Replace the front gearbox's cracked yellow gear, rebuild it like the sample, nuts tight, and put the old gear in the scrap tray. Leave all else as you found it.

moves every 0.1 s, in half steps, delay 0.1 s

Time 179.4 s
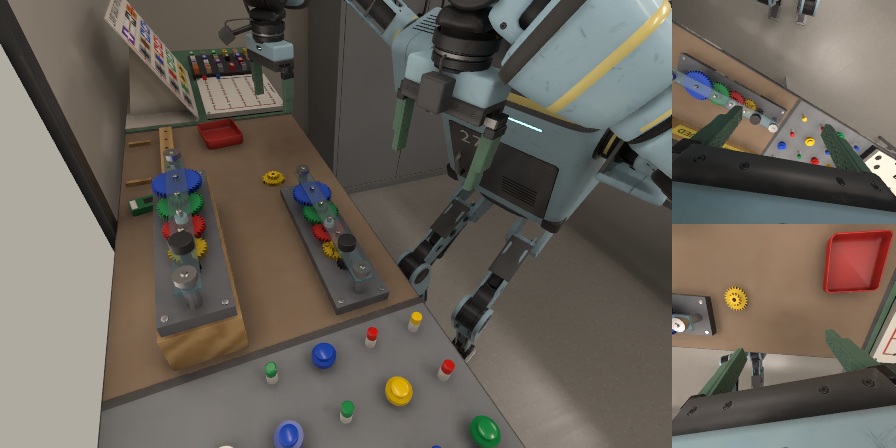C541 R468579444501600500435501576110e501519514 L534560350500600500565501424110e594539316

hold
B505500499
B519501498
B534501496
B542501495
B540501495
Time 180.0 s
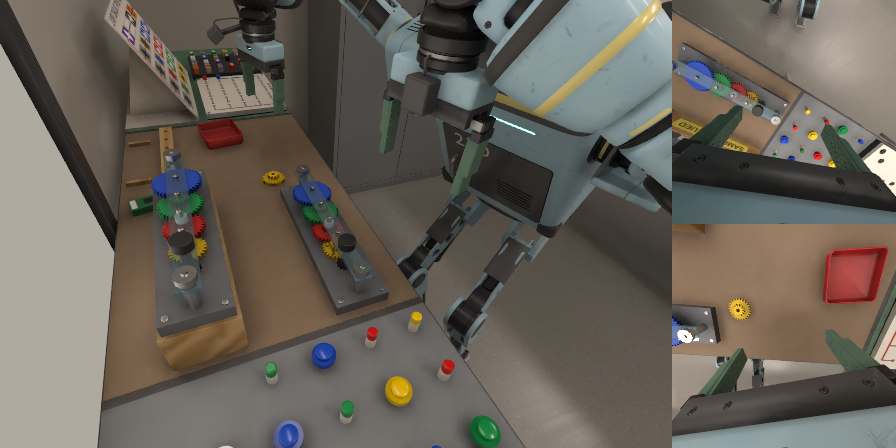C541 R459579437500600500436501577110e492519507 L524560342500600500564501423110e584539308

B528501497
hold
hold
hold
hold
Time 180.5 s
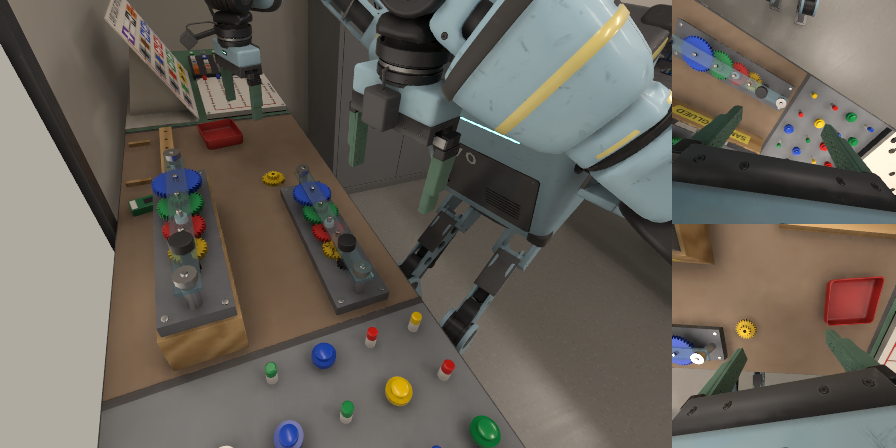C541 R454579434500600500437501577110e487519503 L519559339500600500563501423110e578539304

hold
hold
hold
hold
hold
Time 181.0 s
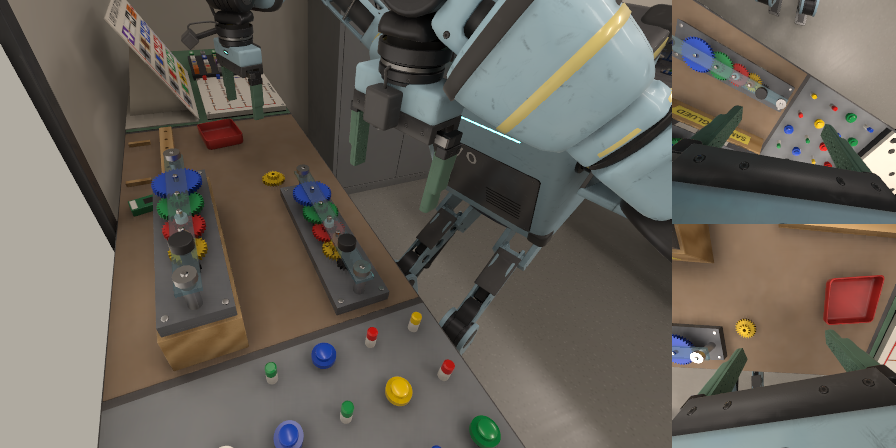C541 R454579434500600500437501577110e487519503 L519560338500600500564501423110e578539304

R499500502500502500500
R501498507500504500500
R501496510498504499500
R502494513498506499500
R502494517498510499500
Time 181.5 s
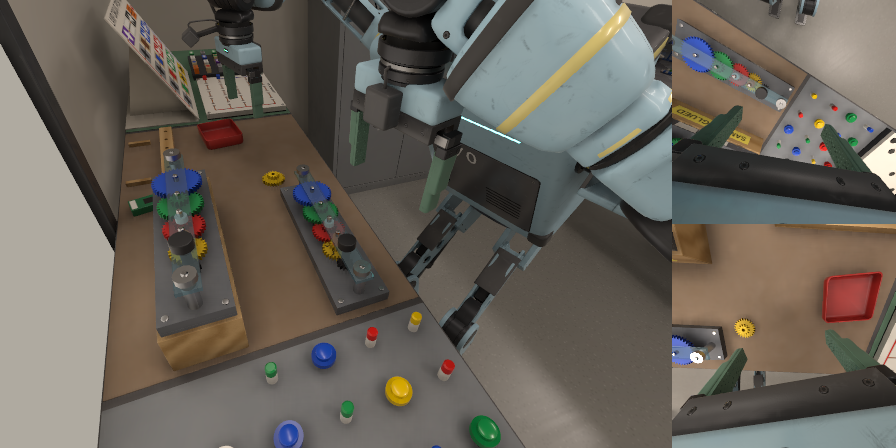C541 R454579435501600499439502579110e488520505 L519560338500600500564501423110e578539304

R503494520497512501500e512502520
R503494523497512501500e515502522
R507492524497514498500e514506524
R508494527496516495500e514510528
R508494527495518497500e516512529
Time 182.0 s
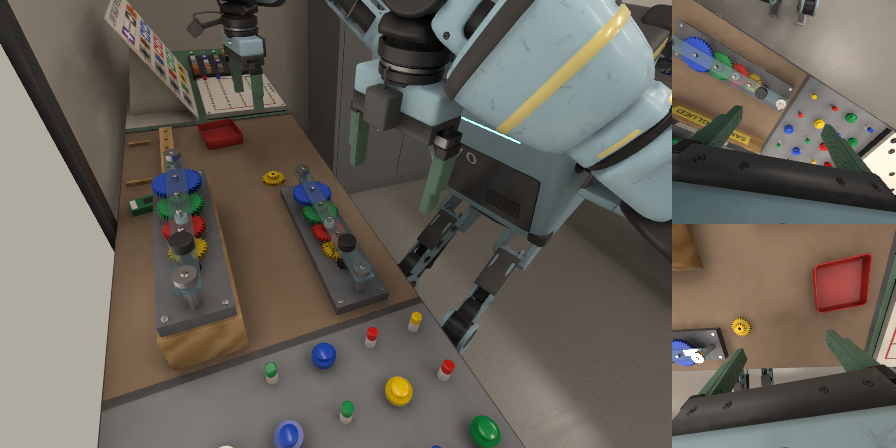C541 R455577442502600495450505586110e492522512 L519560338500600500564501423110e578539304

R509494528495518497500e515518531
R512496527495518497500e515520531
R513498526494518494500e515522531
R516500525494518494500e515526531
R518500521492518493500e514530533
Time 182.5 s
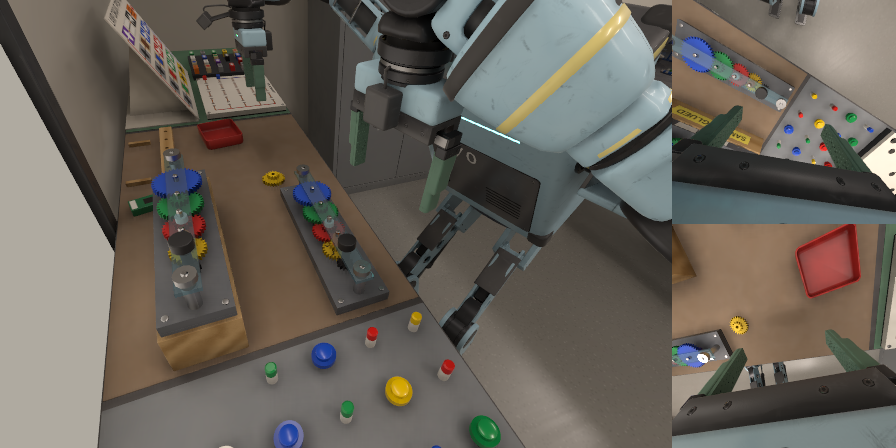C541 R459576449504599489466512593110e496528520 L519560338500600500564501423110e578539304

R522502519493518492500
R522504514493518492500
R524506511491516491500
R524506506491516491500e505544524
R527506501492514489500e499546518
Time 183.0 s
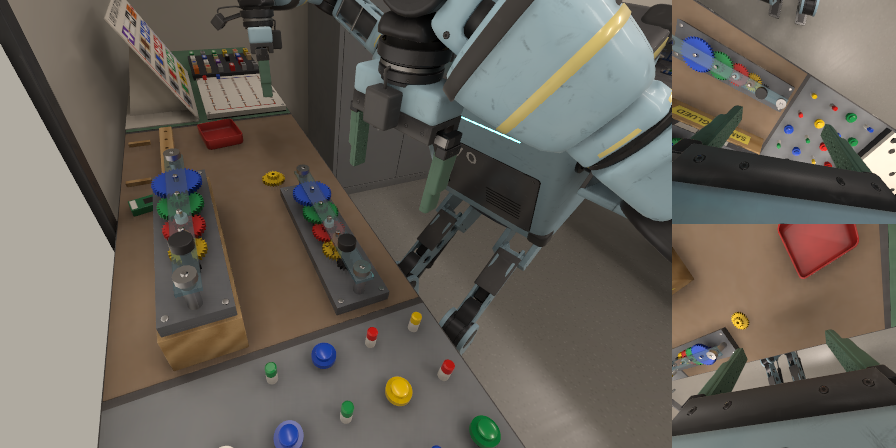C541 R465577452509598480482521596110e499538528 L519560338500600500564501423110e578539304

R529506498492512489500e498546515
R529506493492510489500e496546511
R529506489494508490500e490548506
R529506484496506491500e485544498
R529504482496506491500e482544495
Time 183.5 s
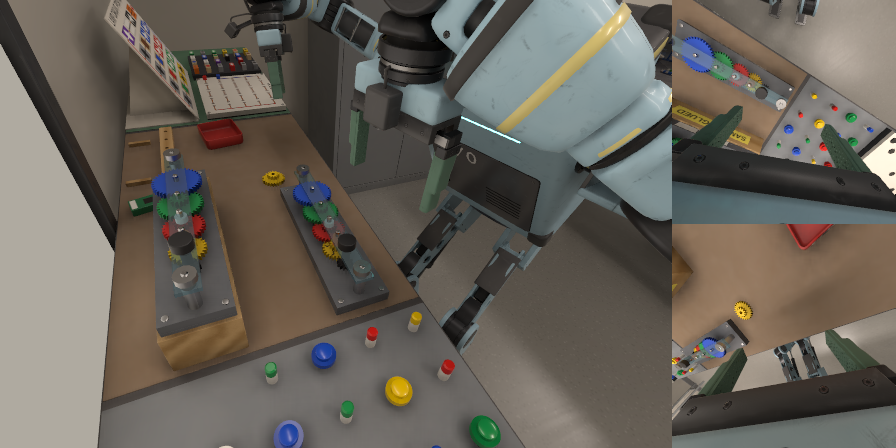C541 R472578450516595473493528596110e497550530 L519560338500600500564501423110e578539304

R531500481496504491500e481538489
R532498476498502492500e477534487
R532498476e475528484
R530496475502498497500
R532496476502498497500
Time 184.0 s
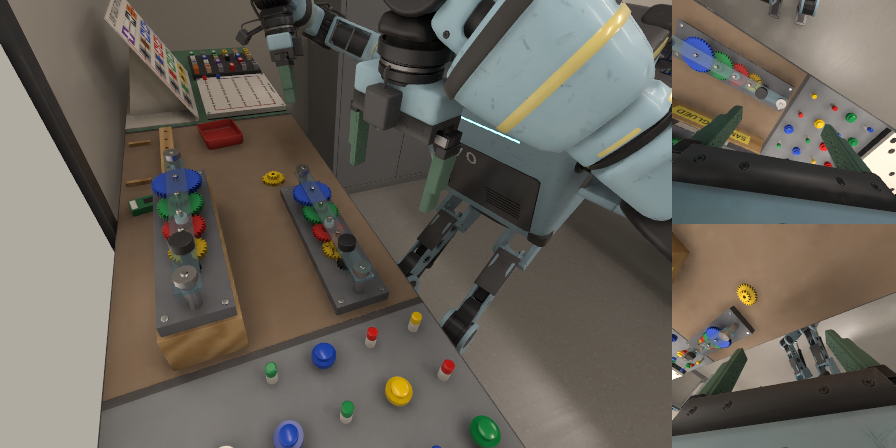C541 R481578444521594472497529596110e491559526 L519560338500600500564501423110e578539304

R532494476504498497500e473514474 Le502500501
R531492478504498500500e473510471
R528490479505498503500e474502472 Le499500502
R526492482505498503500e474500472
R525488484506498506500e477494471 Le500502500
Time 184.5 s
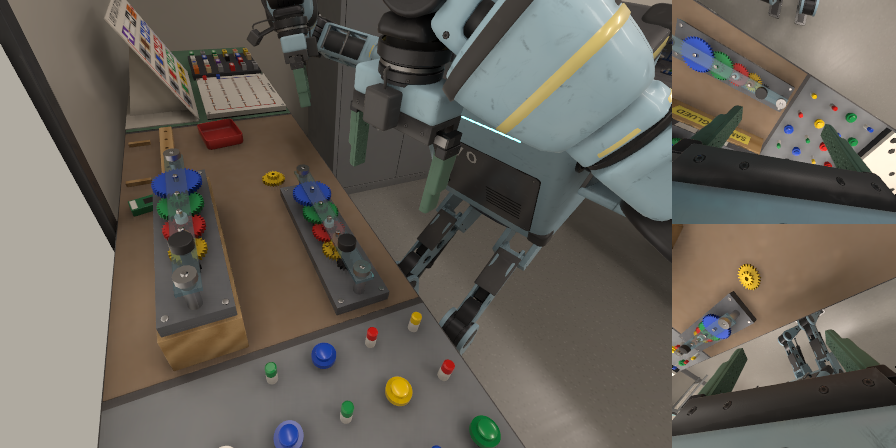C541 R488576439521595476495526597110e485561520 L519560338500600500564500423110e578539304

R524490486508498507500e477488471 Le500502500
R523490488508498507500e480488470
R521490491508498507500e482484471 Le500500500
R518490492507498508500e487480474
R516492493509500509500e487480479
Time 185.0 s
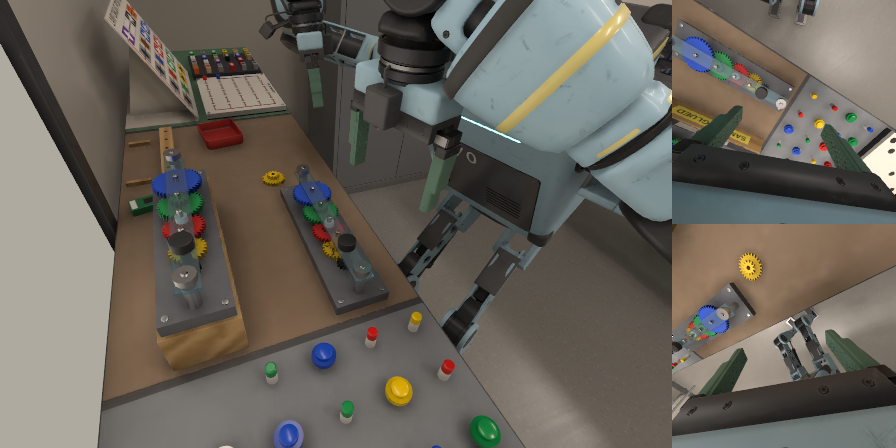C541 R494573435514598484492518598110e478557511 L519560338500600500564500423110e578539304

R515492494509500509500e487482479
R513492498506500510500e491482479
R510492499506502510500e493482484
R508494498507502508500e493480487
R507494499507500508500
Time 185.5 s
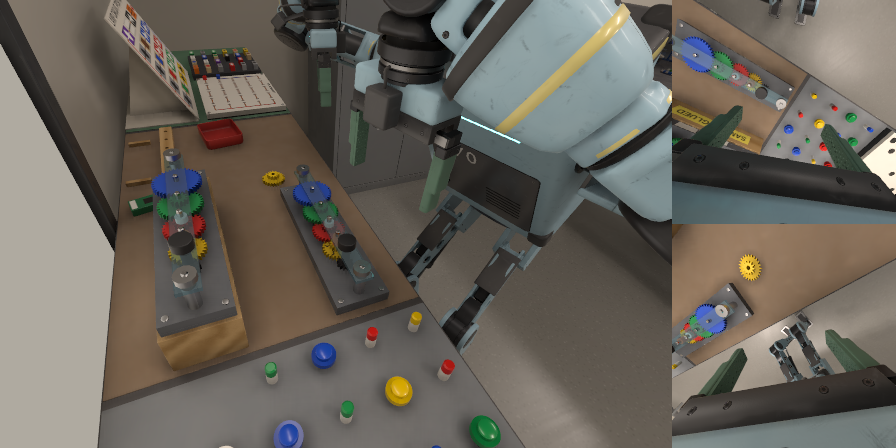C541 R497571435505599490492510599110e476552506 L519560338500600500564501423110e578539304

R507494499505500507500
R504496500503502506500e499484493
R504498500502502505500
R504496500503500504500
hold
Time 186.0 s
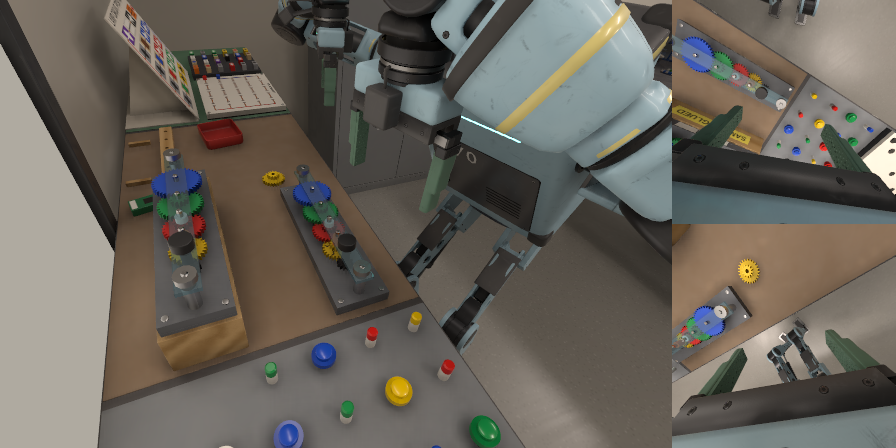C541 R499570435499600494492506600110e475548503 L519560338500600500564501423110e578539304

R500498500502500501500
hold
hold
R493510480505518498480 L497520498500522500474e506496497
R487520458511534497460e482488454 L491544495500544500460e515494490
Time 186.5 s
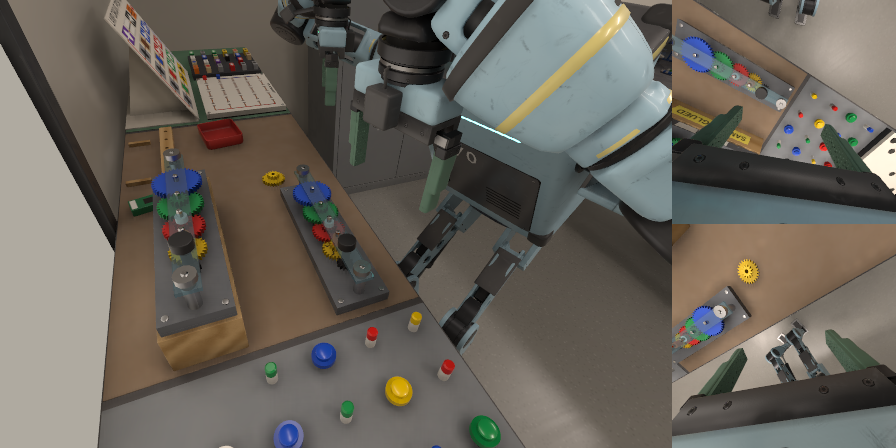C541 R498571434499600496497504600103e474548501 L518561338500600500559500419108e579539304

R480530436509540496466 L486566488500552500460e518494489
R476534425503540499460 L484576487500552500460e515498490
R474540419500540500500 L485580489500554500463e506518490
R474542419497540501482 L484576491500554500500e499534490
R474540419497540501500 L487562490500552500500
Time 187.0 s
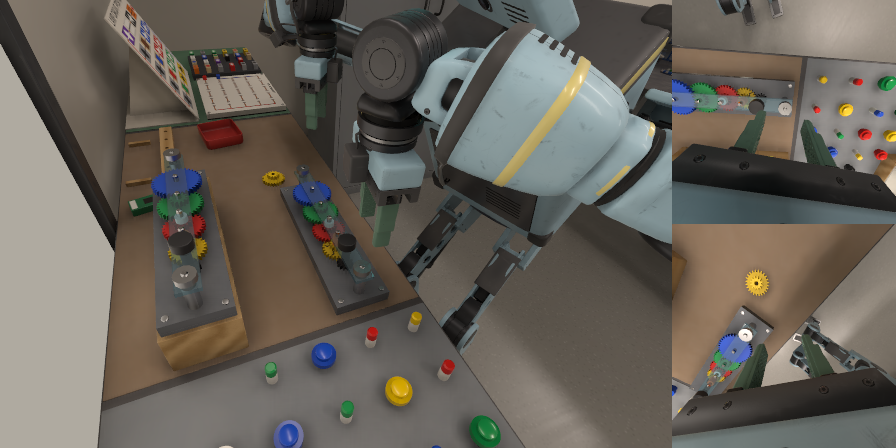C541 R492580414500600500534500594042e468547484 L514581336500600500513500401042e581542301

R476536425499540502500 L492544493500548500500
R481530439500540500500 L497522498500530500500
R488522456498536499500 L498506499
R494510478497522501500 L500500500499502502500
L500500500
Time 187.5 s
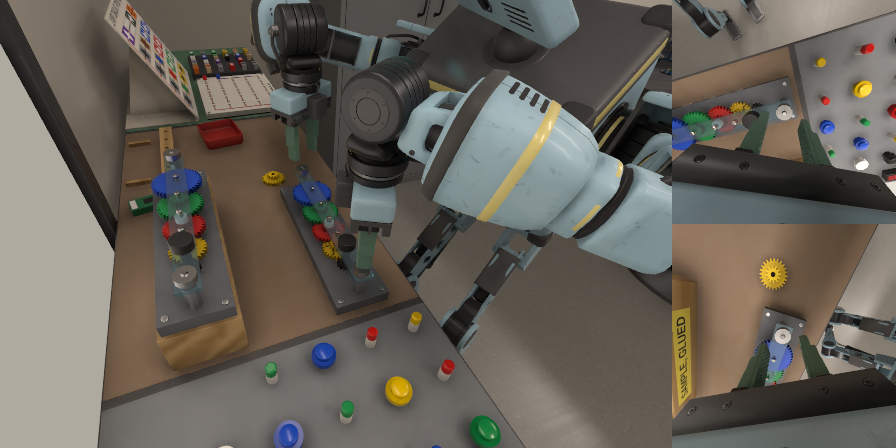C541 R488587400501600500561500579042e466548473 L513587335500600500490500401042e580546300

hold
R500500500500500500500
R500504500 L500502500
R501516503 L500516500
R501530503 L500530500
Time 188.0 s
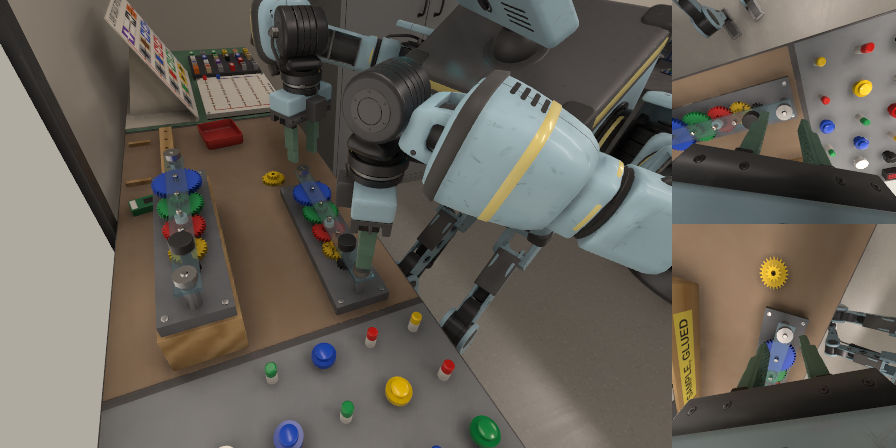C541 R488588400500600500562500578042e466549472 L513588335500600500490500401042e580547300

R500540500 L500540500
R500542500 L500540500
R500530500 L500530500
R500516500 L500516500
R500506500 L500506500
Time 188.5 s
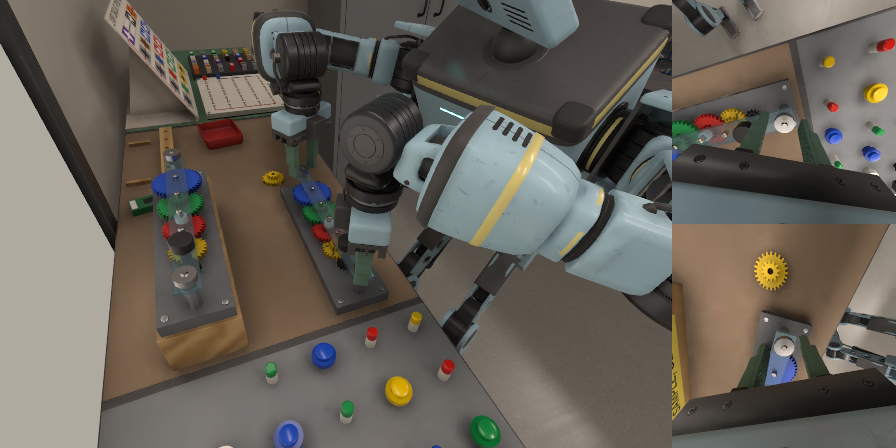C541 R488596400500600500562500578042e465553473 L513597335500600500490500401042e580551299

hold
hold
R500500500500502500472 L500500500503500499473
hold
L500500500500500500500
hold
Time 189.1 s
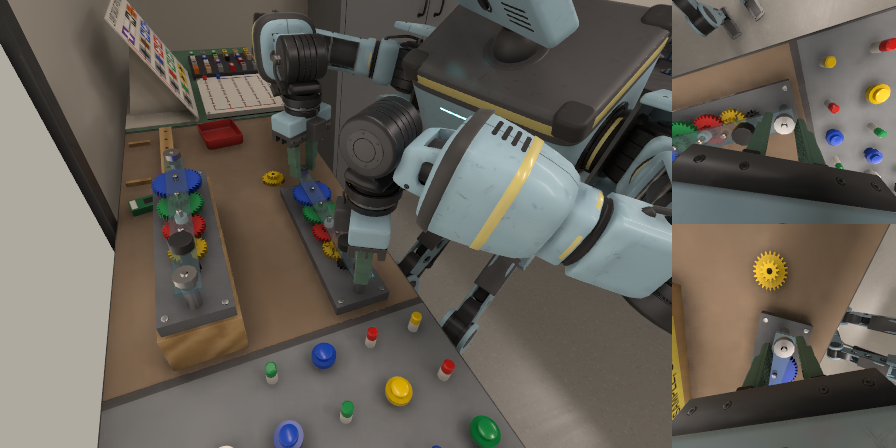C541 R488597400500600500563500578027e465553473 L513597334500600501490501401027e581552299

hold
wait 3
R500500500500454500500 L499500502500454500500
R500500500500408500500e501504498 L499500502500410500500
R500500500500392500500 L499500502500392500500
R498500499500390500500 L500500500500390500500e501482503
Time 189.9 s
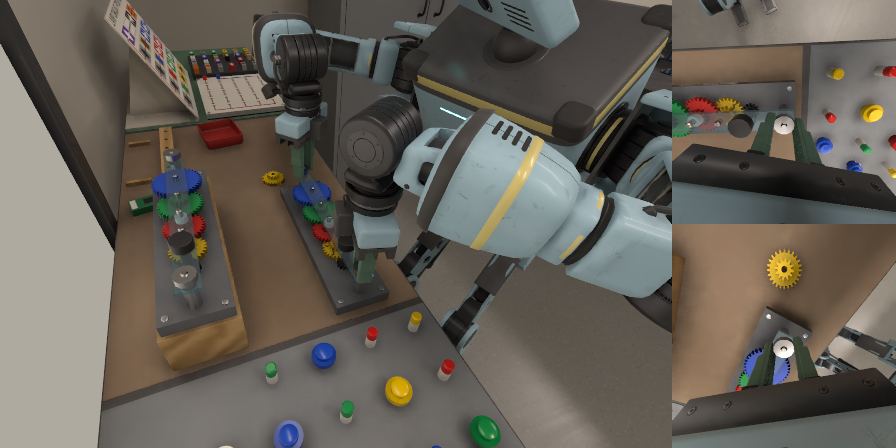C541 R488597400500600500525500597025e465554473 L513597334500600501531501405026e581551299

R498500499500390500500 L500500500500390500500
R498500499500390500500 L500500500500390500500
R499500497500390500500e499504497 L500500500500390500500
R499500497500392500500 L499500502500390500500
R499500497500392500500 L499500502500390500500
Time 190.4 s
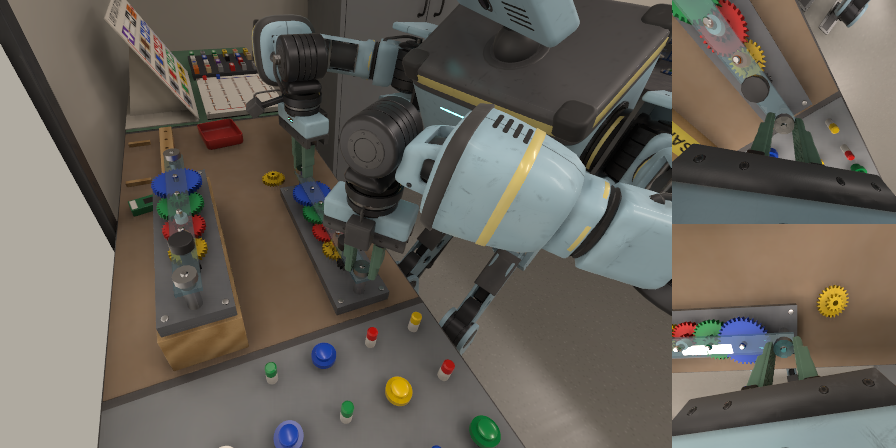C541 R488597400500600500430501572025e465556473 L513597334500600501597500477026e581548299

R499500497500390500500 L499500502500390500500e503484502
R499500497500390500500 L500500500500392500500
R501500498500390500500e499506497 L500500500500392500500
R502500497500392500500 L500500500500392500500
R502500497500392500500 L500500500500390500500
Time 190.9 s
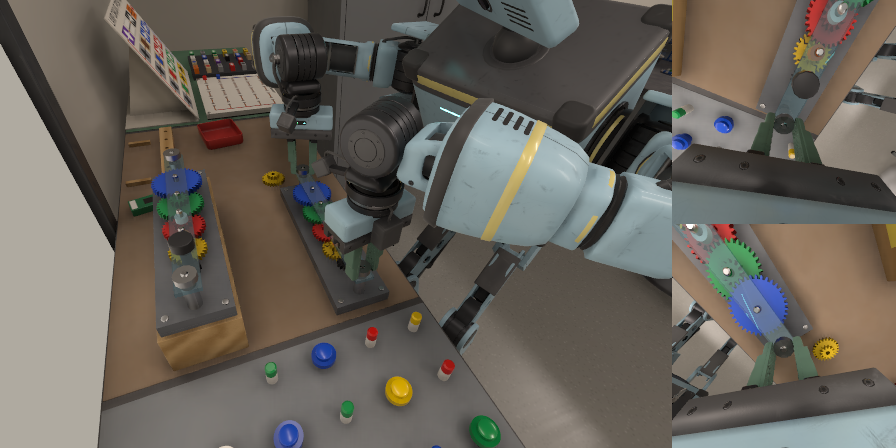C541 R488596400500600500402500478025e465559472 L513597334500600500570500571026e582544300

R502500497498390499500e499506497 L500500500500390500500e500484504
R502500497498390499500 L500500500500392500500
R502500497498390499500 L500500500500390500500
R504500497500390500500e499504497 L500500500500390500500
R504500497500390500500 L500500500500392500500e501478507
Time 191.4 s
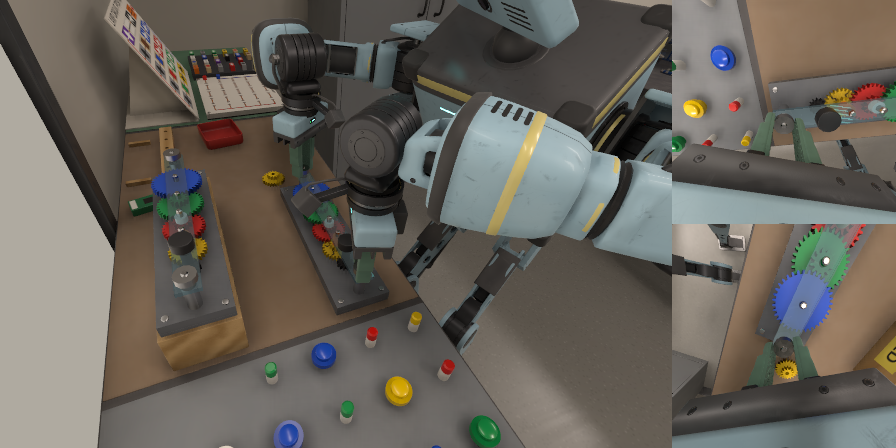C541 R487596400500600500467500405025e464560472 L513597334500600500475500597026e582540301

R503500499498390499500 L500500500500392500500
R503500499498390499500e501500498 L500500500500390500500
R503500499500390500500e501486503 L500500500500390500500
R503500499500390500500 L500500500500390500500
R503500499500390500500 L500500500500392500500
